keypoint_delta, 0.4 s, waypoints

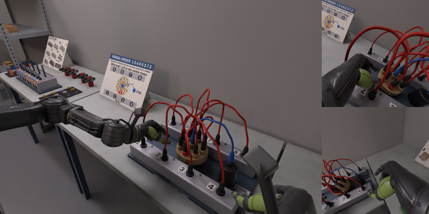R 170 321 227, -13 65 75, 98 -1 19, 32, tips 15 14 124, 15 79 125, 7 43 74, -10 40 66, -22 40 59. L 14 463 563, 80 60 1, 1 0 -100, 12, tips 14 -28 124, 15 -66 126, 6 -44 74, -10 -40 66, -21 -39 59. Base. Camera 602, -1 50 86, 100 2 0

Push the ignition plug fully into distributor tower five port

R500500500496501500505500501t500500500i500501500m500500500r500500500l500500500 L521495514493503482500503472t502499500i500500500m500500500r500500499l500500500 B500500500
